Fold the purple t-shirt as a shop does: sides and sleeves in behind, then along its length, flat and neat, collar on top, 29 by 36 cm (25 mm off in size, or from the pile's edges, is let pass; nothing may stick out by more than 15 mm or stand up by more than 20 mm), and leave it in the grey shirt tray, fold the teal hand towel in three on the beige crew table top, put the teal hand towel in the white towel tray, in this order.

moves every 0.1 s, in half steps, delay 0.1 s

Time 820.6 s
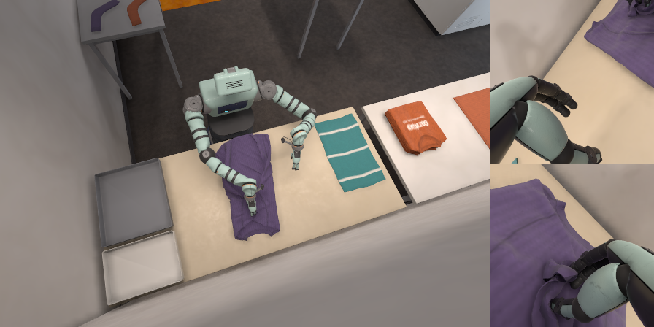C570 R525851304500600499512499401025t513521605i518559605m503558605e460804372 L583823367500600500488500599053t513494604i518428605m503428605e613816446

R498486504502498499500
R498476504
R498464504500498500500 L494496500500502500500
R498454504500496500500 L492498497500504500500
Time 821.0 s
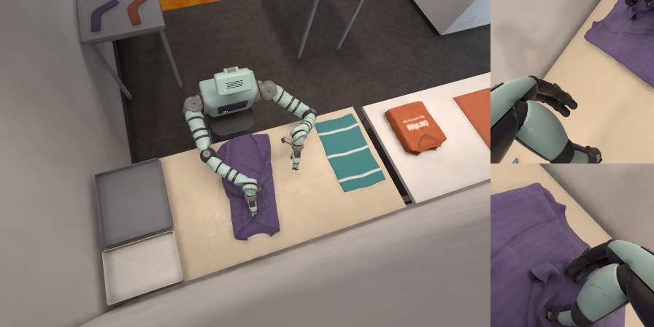C570 R525848304500600500513500401043t513511605i518567605m503568605e461802372 L583823367500600500488500599053t513494604i518428605m503428605e613816446

R498454504500496500500 L488498492500504500500
R497460503500496500500t500498500i500502500m500502500 L483498486500504500500i500499500m500499500
R493468504500496500500 L477500483500504500500
R488474508500496500500i500502500e486486493 L472502479500504500500t500501500
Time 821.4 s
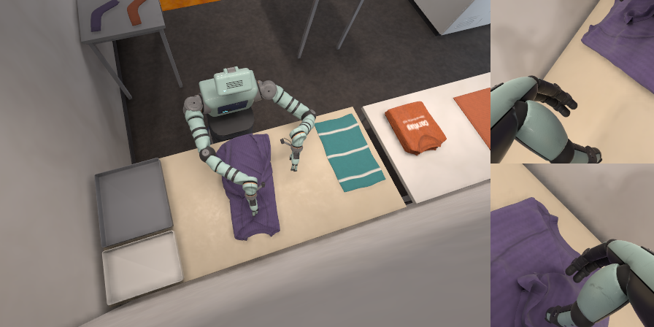C570 R525839305500600500516500401045t513510605i518568605m503569605e459798371 L580823365500600500491500600053t513494604i518428605m503428605e611817442

R481476511500494500500t500497500i500503500m500502500e474488491 L469502474500504500500
R473478515500494500500m500502500 L467502470499506498500
R466478519500494500500t500497500i500503500m500503500 L464500470
R460480521500494500500 L460502469500504500500t500501500i500499500m500499500
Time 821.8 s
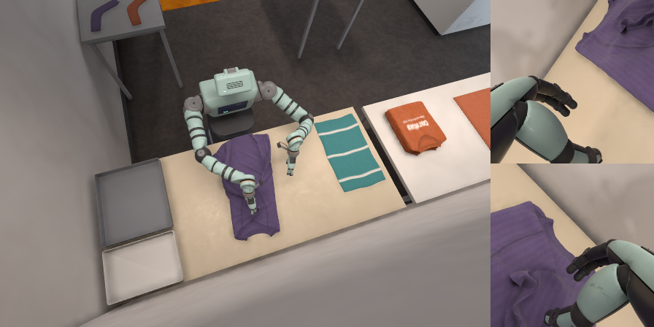C570 R521834307500600499521499402051t513508605i518571605m503571605e450796369 L574824358500600500495500600054t513494604i518427605m503427605e606818435

R453482522502494499500t500496500i500504500m500504500 L459504464500504500500
R448486526503494500500t500497500i500503500m500503500 L460506463499504498500
R442486528501494502500t500496500i500504500m500504500 L458504463497506500500e458510463
R439488531500494500500 L458504463498506501500e455510462
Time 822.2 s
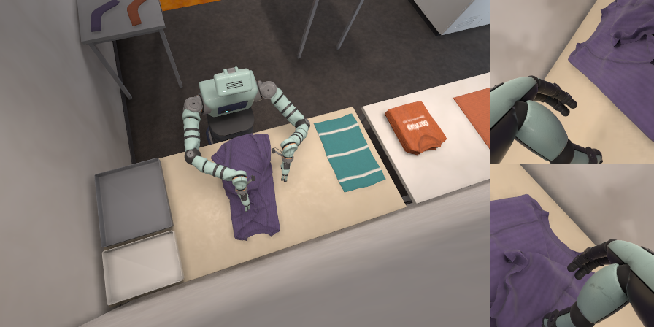C570 R511831312500600499525499403058t513504605i518575605m503575605e435796367 L565826349501600501498499600056t513495604i518426605m503426605e598818426

R434492533502494499500t500496500i500503500m500503500 L458504463
R435496532503494500500 L460504466499504498500
R462494520 L475500480
R488496508
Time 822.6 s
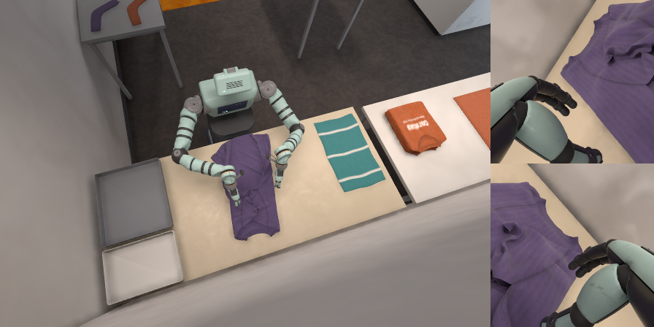C570 R497830318501600499530499404065t513500605i518578605m503578605e421796369 L556827341501600501502499600056t513495604i518426605m503426605e591818420

hold
hold
L500496503
hold
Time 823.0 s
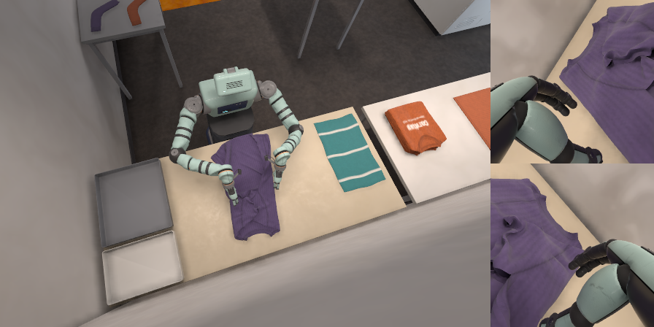C570 R497830318500600500529500404066t513500605i518578605m503578605e421796369 L556828341501600500502500600056t513495604i518426605m503426605e591818420

hold
R501496502
hold
hold
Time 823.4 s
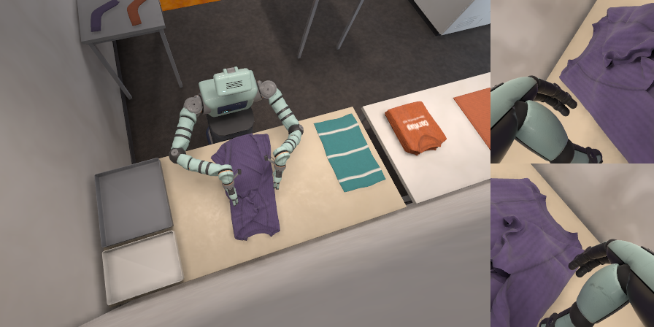C570 R497830318500600500529500404066t513500605i518578605m503578605e421796369 L556828341501600500502500600056t513495604i518426605m503426605e591818420

hold
R491496502500496500500t500501500i500499500m500499500 L479504479497498500500t500498500i500502500
R481496503500490500500t500507500i499495500m500497500 L457514455496496501500t500493500i500505500m500502500
R479498503500488500500t500503500i500498500m500498500 L449518449493496501500t500497500i500503500
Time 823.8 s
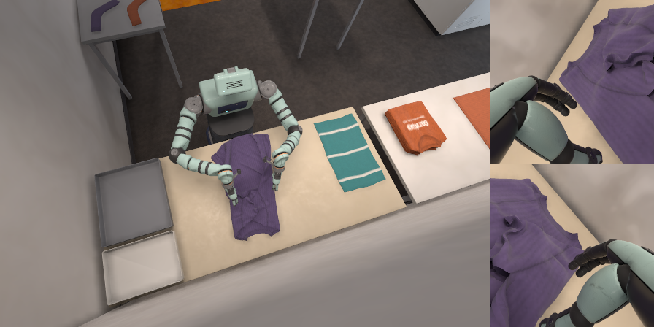C570 R495830318500600500533500406063t513501605i518576605m503577605e419796369 L552829336500600499500501600053t513493604i518428605m503427605e586818417

R479498503500488500500t500505500i500496500m500497500 L451516452492496499500t500495500i500506500m500507500
R481496503500490500500t500501500i500499500 L457518455492494499500t500495500i500506500m500505500
R481496503500490500500t500505500i500496500 L462518459492494499500t500493500i500508500m500507500
R481496503500488500500t500501500i500499500m500498500 L466520463493496501500t500496500i500505500
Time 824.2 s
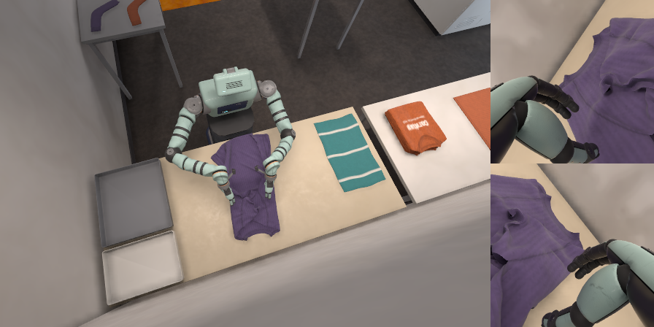C570 R491830318500600500541500409056t513505605i518573605m503574605e414797370 L543834324501600494496506600040t513487604i518435605m503433605e576818411

R481496503500488500500t500504500i500497500 L467518468493496501500t500495500i500506500m500507500
R481496503500490500500t500510500i500493500m500495500 L471520472492496499500t500491500m500510500
R483498504500490500500t500499500i500499500m500499500 L476520475492496499500t500490500i500506500m500506500
R483496504500488500500t500505500i500496500m500497500 L480522480492496499500t500491500m500504500
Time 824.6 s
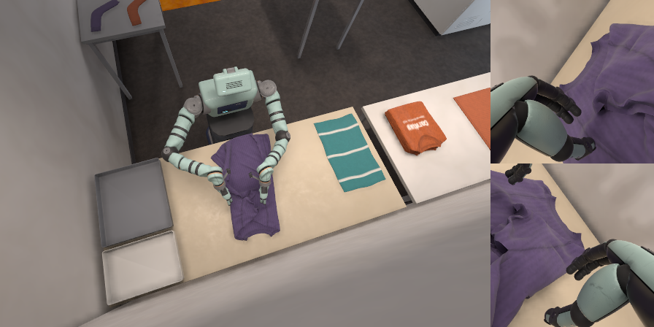C570 R486830318500600499550499413047t513511605i518569605m503571605e409797372 L536840316502599489493511599021t513477604i518443605m503443605e568818408

R483496504500488500500t500497500i500502500m500499500 L484522485493496501500t500497500i500504500m500504500
R490496503 L491524489493496501500t499497500i500504500m500504500
R497496503 L492528494492498499500i500504500m500504500
L493532495492500499500t500496499i500502500m500501500
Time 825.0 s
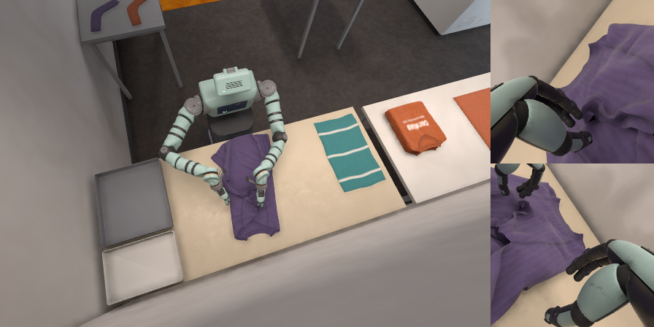C570 R484830318500600499553499415048t513509605i518570605m503570605e407797373 L533846313502599484491516598014t513474604i518447605m503447605e565820408

L497532497494500500500t501489497i499506498m500503499
L497524497494500500500t500498500i500501500m500501500
L497514497493500501500t501494498i500505499m500503499
L499506496494500500500t499505502i500498501m500500501
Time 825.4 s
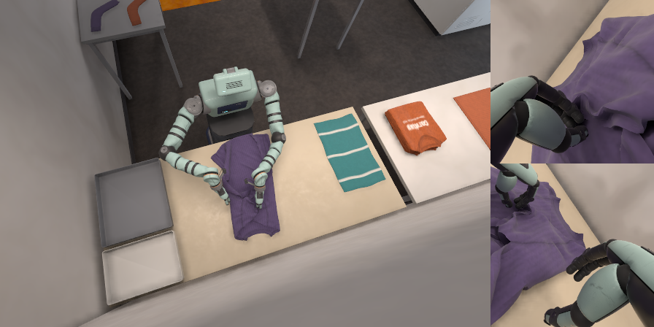C570 R484830318500600500553499415048t513509605i518570605m503570605e407797373 L533852312502598479491521597004t513467603i518451604m503449604e564824409

L501500492494500500500
L501496489494500500500
L502496487494500500500
L505496485
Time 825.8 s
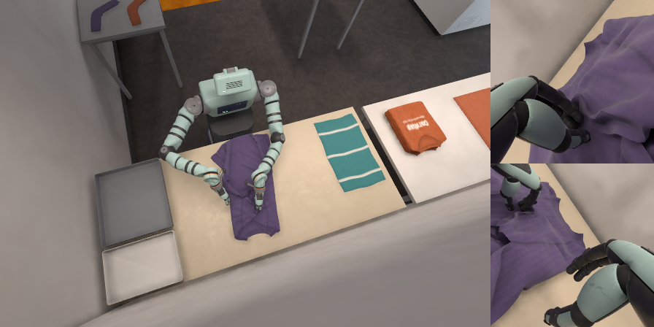C570 R484830318500600500553499415048t513509605i518570605m503570605e407797373 L533852308503597476491524597010t512472605i517449605m503449605e563823409

L506496482496500501500
L506496482494500500500
L506496482494500500500
L507496481494500500500
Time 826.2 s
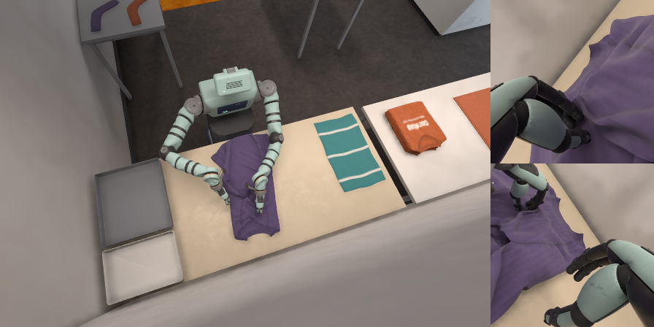C570 R484830318500600500553499415048t513509605i518570605m503570605e407797373 L534852303503596473491527596011t512472605i517449605m503449605e559820407

L507496481494500500500
L506496482494500500500
L508498485494500500500
L507496486
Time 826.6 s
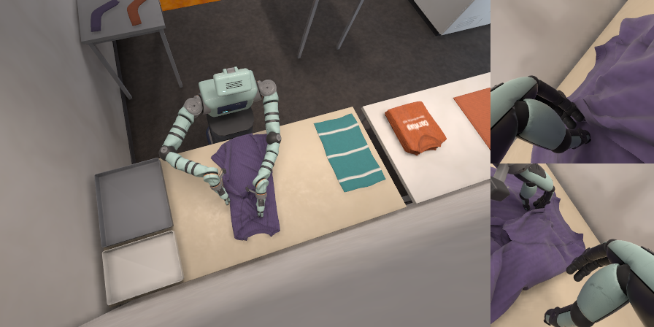C570 R484830318500600500553499415048t513509605i518570605m503570605e407797373 L535852298503595470491531595011t512472605i517449605m503449605e555816405

L507496489494500500500
L506494492494500500500
L508496493494500500500
L511494498
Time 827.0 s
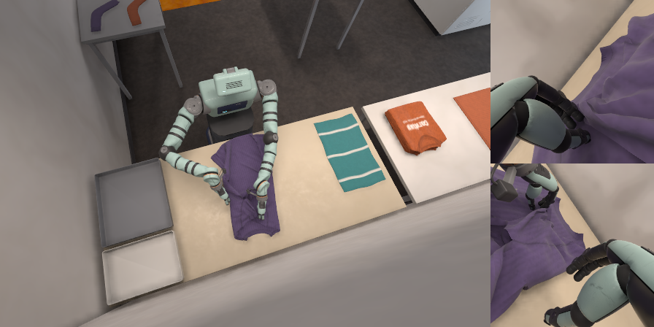C570 R484830318500600500553499415048t513509605i518570605m503570605e407797373 L536852294503594466491534594011t512472605i517449605m503449605e549812404

L517494504
L526492509
L532492512
L533492514
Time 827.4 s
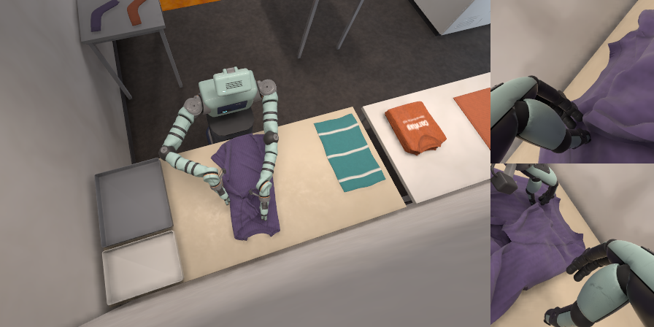C570 R484830318500600500553499415048t513509605i518570605m503570605e407797373 L542852294503594466491534594011t512472605i517449605m503449605e553813404

L529488515t500502500i500499500m500499500
L521482516501500502500
L514474517503500500500i500499500
L511466516503500500500t501501500i500499500m500499500
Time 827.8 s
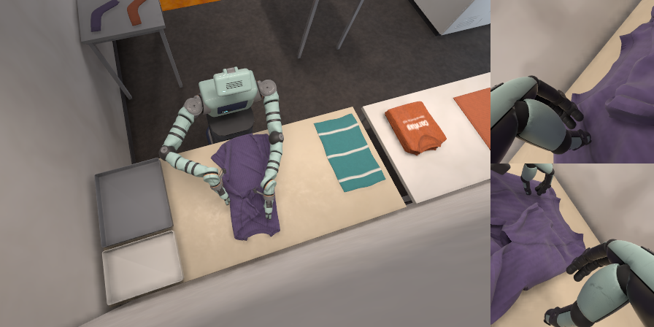C570 R484830318500600500553499415048t513509605i518570605m503570605e407797373 L546849296503594467491533594013t512474605i517448605m503448605e561815406

L508460519503500500500t501502500i500498500m500498500
L508458519503500500500
L508462519504500502500
L508470522507504502500t500503500i500497500m500497500e520486502
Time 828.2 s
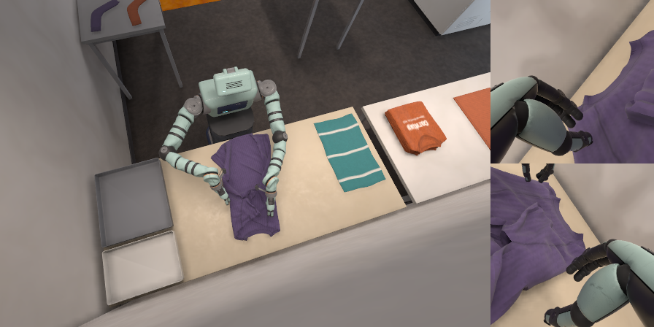C570 R484830318500600500553499415048t513509605i518570605m503570605e407797373 L548840300503595470492530595017t513476605i517446605m503446606e566814407

L511474525510506499500t500502500i500498500m500498500
L511476528510506499500t500503500i500497500m500497500
L510478533511506501500
L508480538513506500500t500504500i500496500m500496500
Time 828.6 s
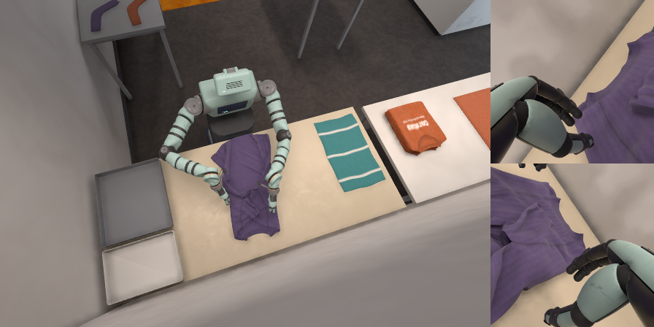C570 R484830318500600500553499415048t513509605i518570605m503570605e407797373 L550836306502597478496523597023t513479605i517443605m503443606e572813408

L508480540511506501500t500502500i500499500m500499500
L511482543511506501500t500504500i500496500m500496500
L508484546513506500500t500501500i500499500m500499500
L508486549513506500500t500504500i500496500m500496500
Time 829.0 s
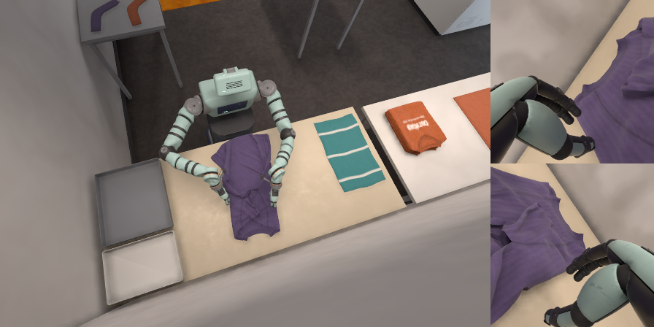C570 R484830318500600500553499415048t513509605i518570605m503570605e407797373 L552832316501599486501514599029t513482605i517440605m503439606e578814411

L509488553513506502500t500501500i500499500m500499500
L508490556513506502500t500505500i500495500m500495500
L509492553513506500500
L505496533i500497500
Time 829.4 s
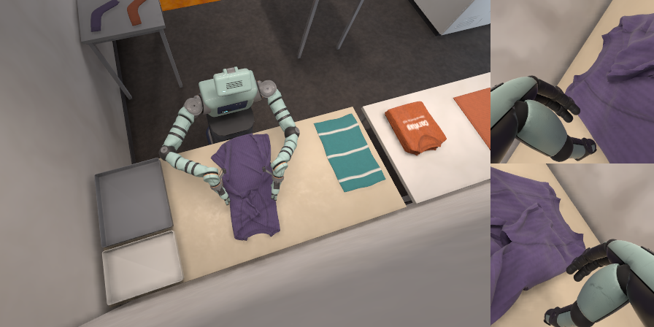C570 R484830318500600500553499415048t513509605i518570605m503570605e407797373 L554831327500600494505506600038t512486605i518435605m503435606e585815415

hold
L500498503
hold
hold
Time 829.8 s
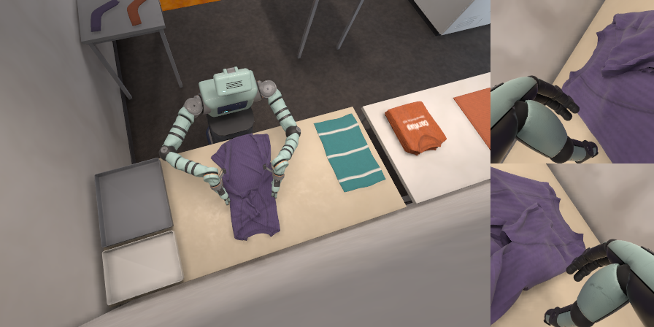C570 R484830318500600500553500415048t513509605i518570605m503570605e407797373 L554831328500600494505506600039t512487605i518435605m503434606e586815415

hold
R501496504 L501496504
hold
R503496503
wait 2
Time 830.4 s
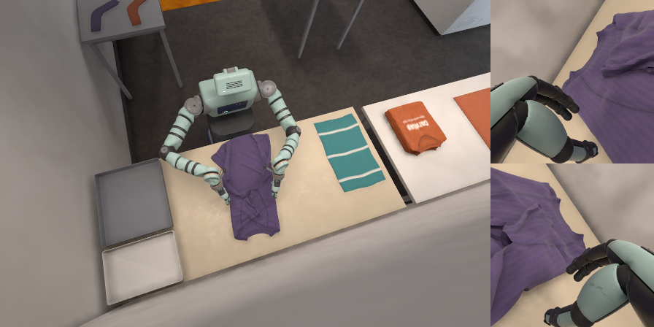C570 R484830318500600500553500415048t513509605i518570605m503570605e407797373 L554831328500600495505505600039t512487605i518435605m503434606e586815415

hold
B497501499
B487503496
B474506491
B462509487
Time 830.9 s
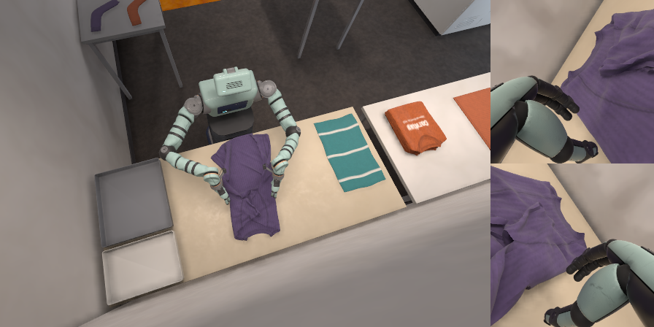C570 R483831321500600500552500415048t513509605i518570605m503570605e404797380 L552832330500600495506505600039t512487605i518435605m503434606e585815420

B453512485
L502494509 B446514483
B443514481
B443514480
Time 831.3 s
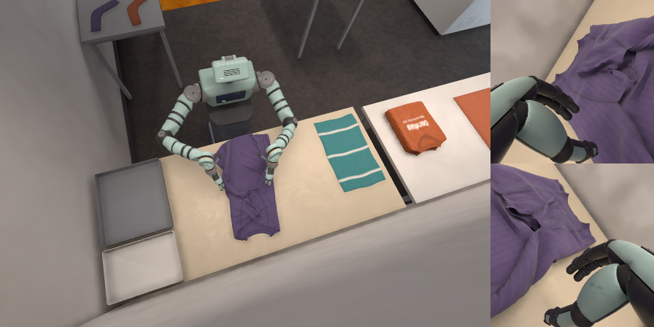C570 R473830345500600499548499412048t513509605i518570605m503570605e398797408 L543831351500600494511506599039t512487605i518435605m503434606e580816439

B446514482
R500500500 B453512485
B463509488
B475506491
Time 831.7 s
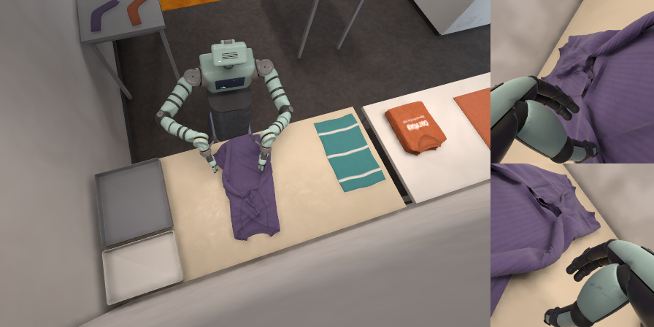C570 R465829369500600499543499410048t513509605i518570605m503570605e394798434 L535831371499600494516506599039t512487605i518435605m503434606e576815455

B489503496
hold
hold
hold
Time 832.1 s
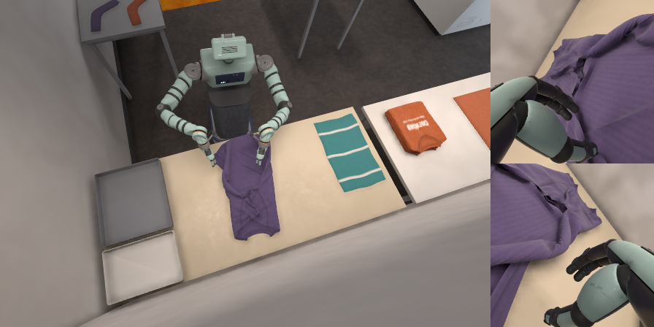C570 R464831373500600500542500409048t513509605i518570605m503570605e393798437 L534832374499600495517505598039t512487605i518435605m503434606e576816458

hold
hold
hold
hold
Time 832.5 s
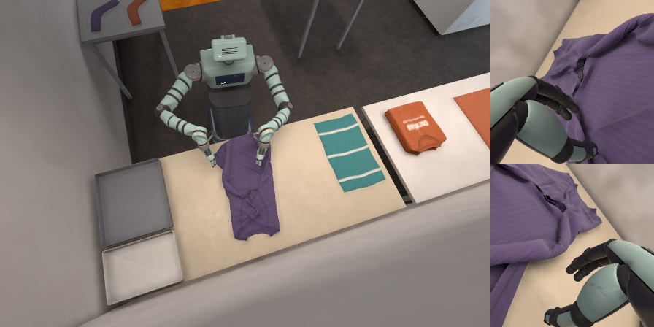C570 R463830374500600499542499409048t513509605i518570605m503570605e393797437 L534831375499600494517506598039t512487605i518435605m503434606e576815458

hold
hold
R499498511500494500500 L508498528500504500500
R496502520500486500500 L513502549500508500500
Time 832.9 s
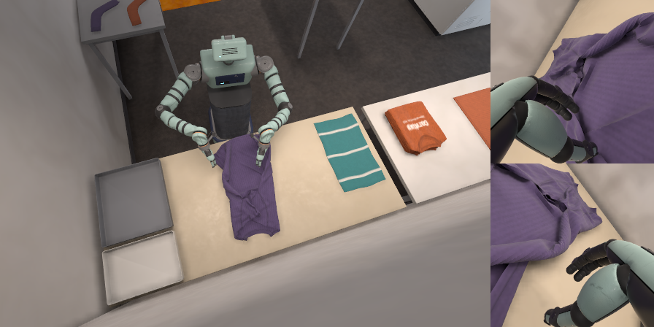C570 R463830373500600500543500410048t513509605i518570605m503570605e392798438 L534831375499600495518505598040t512487605i518435605m503434606e578816459

R497504521500484500500i500499500m500499500 L517502554502510499500
R496504520500486500500i499500500m501500500 L517504554503510500500i500499500
R496506520500486500500t500504500i500497500m500499500 L517504554503510500500
R496506520500484500500t500501500i500499500 L517504554503510500500
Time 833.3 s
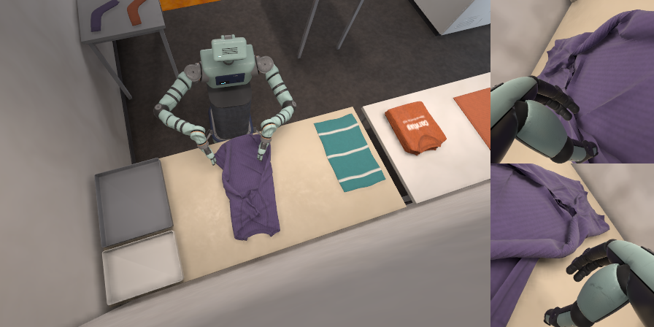C570 R462832378500600500553499415048t513509605i517570605m504570605e389799440 L537833387499600495525505597040t512487605i518434605m503434606e587820465

R496504520500484500500t500504500i500497500m500498500 L517504554503510500500
R497504521500484500500t500499500i500501500m500499500 L516502555503510500500t500501500m500499500
R496504520500484500500i500501500 L516502555503508500500
R496504520500486500500i500501500 L517504554503508500500
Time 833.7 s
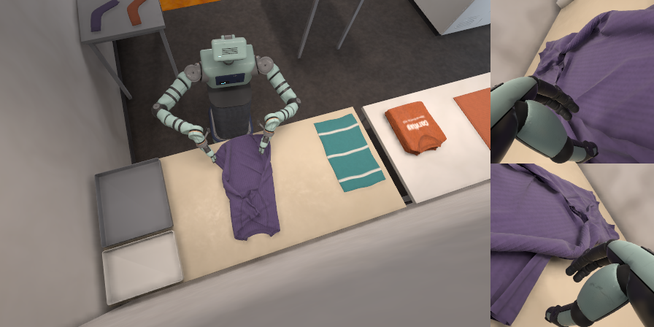C570 R461834382500600499563499423044t513511605i518568605m504568605e386800442 L540834398499600496532504595041t512487605i518434605m503434606e595822473

R496504520500486500500 L516504552503510500500
R496504520500484500500 L516504552503510500500i500499500
R496506520503484500500 L517504554502510499500
R496504520501486502500t500501500i500499500 L516502555502510499500t500501500e524506535
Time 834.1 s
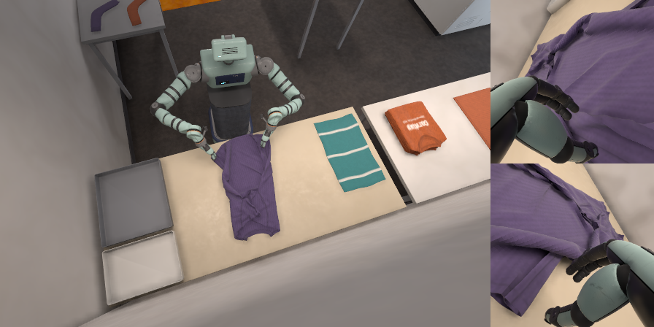C570 R460836386500600500573500432046t513510605i518568605m504568605e383801444 L544836411500600497539503592042t512488605i518433605m503433606e602823482

R496504520500486500500 L516504555504510499500e523506536
R496504520500484500500 L517504554504510499500m500499500
R496504520500484500500m500499500 L516502552503510500500
R496506520500484500500 L514504554503510500500
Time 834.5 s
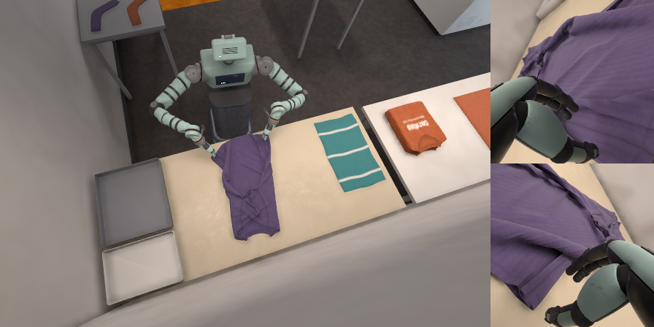C570 R459837389500600499580500440045t513511605i518568605m504568605e381802446 L547837422500600498545501589043t512488605i518433605m503433606e608823491

R496504520500484500500 L514504554503510500500
R494504518502486499500 L514502551502510499500
R496502511 L509500532
R500498506500498500500
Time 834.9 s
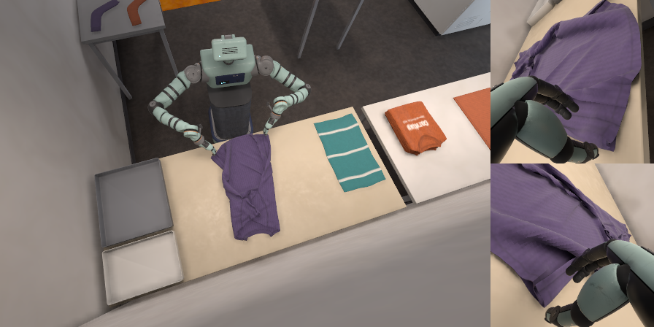C570 R458838393501600500586499449044t513511605i518568605m504568605e379803448 L550838432500600499551501586043t512488605i518433605m503432606e613822499

hold
hold
hold
hold
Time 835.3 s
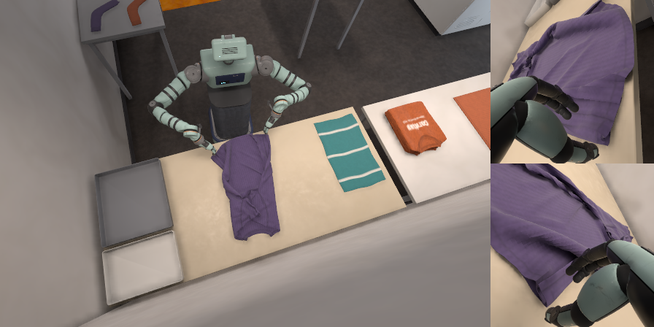C570 R458839393500600500586499449044t513511605i518568605m504568605e379803448 L550839433500600500551500586043t512488605i518433605m503432606e613822499

R508512493500494500500 L498512494500502500500t500501500i500499500
R513526484500488500500m500501500 L495526485500504500500e482534489
R514530483500486500500 L493530482501504502500
R513528484500488500500t500499500i500501500 L494528484500504500500i500499500m500499500
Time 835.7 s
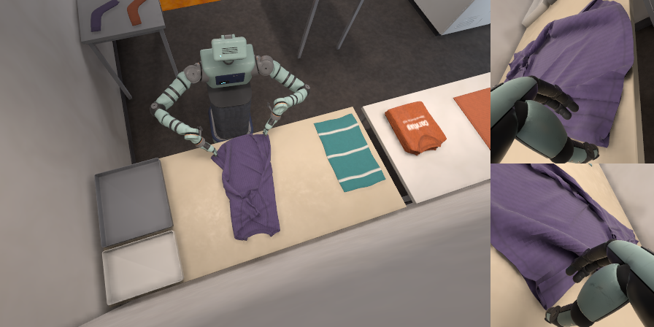C570 R461844390500600500590500455044t513511605i518568605m504568605e383807445 L550844430500600500553500585044t512489605i518432605m503432606e610827498

R511524488500488500500 L494524490499504498500
R508522493498486501500 L495522494498504501500t500501500
R505520496498486501500 L496520495498504501500
R504520499499488498500 L499520496500504500500
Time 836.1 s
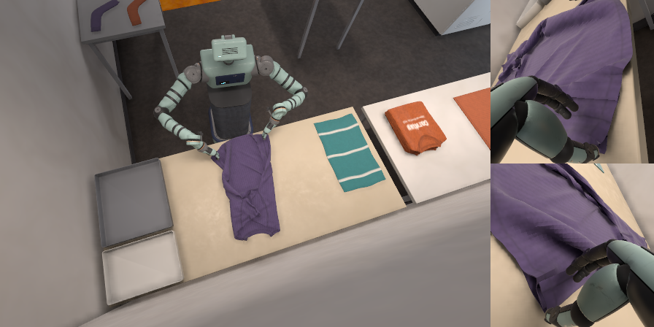C570 R463849388500600500594500465045t513510605i518568605m504569605e386811443 L549849427500600500556500583045t512490605i518432605m503432606e608831498

R503518500499494498500 L499520498
R500518500 L498518501
R498514501 L500514503
R500508503 L500510503
